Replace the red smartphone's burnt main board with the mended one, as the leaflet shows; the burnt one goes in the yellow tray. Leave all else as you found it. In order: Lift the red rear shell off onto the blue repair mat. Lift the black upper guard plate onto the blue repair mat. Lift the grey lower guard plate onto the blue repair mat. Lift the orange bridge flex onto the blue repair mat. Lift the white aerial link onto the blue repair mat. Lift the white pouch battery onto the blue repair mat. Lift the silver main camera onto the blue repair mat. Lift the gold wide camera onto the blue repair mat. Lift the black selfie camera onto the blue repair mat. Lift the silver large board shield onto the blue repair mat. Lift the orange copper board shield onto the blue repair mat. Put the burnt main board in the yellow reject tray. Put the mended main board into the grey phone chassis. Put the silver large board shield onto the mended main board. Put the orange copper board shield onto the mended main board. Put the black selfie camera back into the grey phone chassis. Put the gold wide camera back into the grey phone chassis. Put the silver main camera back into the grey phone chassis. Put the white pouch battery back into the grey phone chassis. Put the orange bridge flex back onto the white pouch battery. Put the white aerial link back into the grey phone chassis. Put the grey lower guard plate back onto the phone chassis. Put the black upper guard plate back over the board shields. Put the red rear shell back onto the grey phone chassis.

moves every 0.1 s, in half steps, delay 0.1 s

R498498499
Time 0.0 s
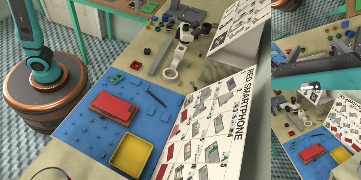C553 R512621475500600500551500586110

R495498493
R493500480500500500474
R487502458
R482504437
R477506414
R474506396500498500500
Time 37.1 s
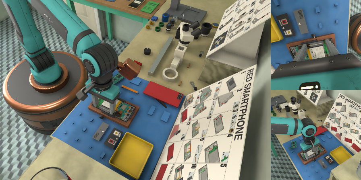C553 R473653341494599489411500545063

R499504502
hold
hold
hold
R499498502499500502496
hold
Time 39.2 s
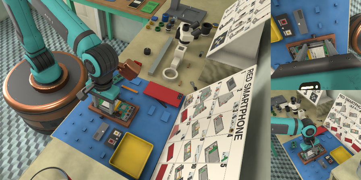C553 R473653341494599488411500545059

R499486502
hold
hold
hold
R505492507
R514488517
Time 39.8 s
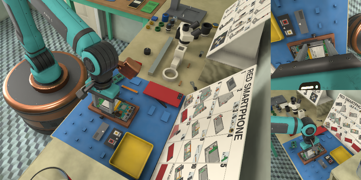C553 R473651341494599488411500545059

R530488533
R546492549
R561498567
R570506576
R568516575
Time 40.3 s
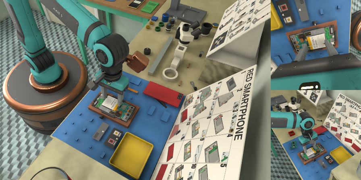C553 R482650350494599488411500546059

R560526566
R541534546
R522534526
R509526509
R501514503501500498496
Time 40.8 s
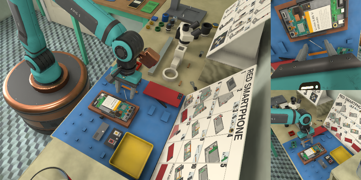C553 R492657361494599488411500546055

R499506502
hold
R499500502
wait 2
R497498501500500500503
hold
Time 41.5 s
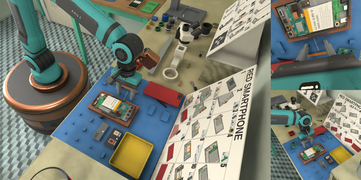C553 R493658361494599488411500545052

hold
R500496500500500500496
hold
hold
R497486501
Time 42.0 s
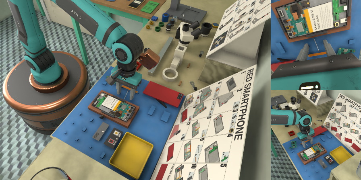C553 R493658361494599488411500545051

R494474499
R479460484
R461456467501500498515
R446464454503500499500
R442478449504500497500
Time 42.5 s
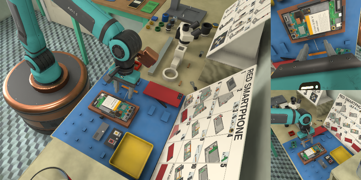C553 R490653358494599489411500545063

R451494456
R464500471
R481500485
R491500495
hold
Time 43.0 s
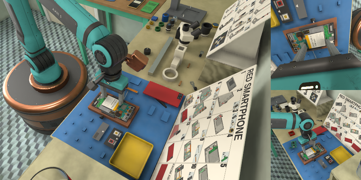C553 R480651350496599491411500545066

hold
hold
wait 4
R499504502
R499512502
R499514502
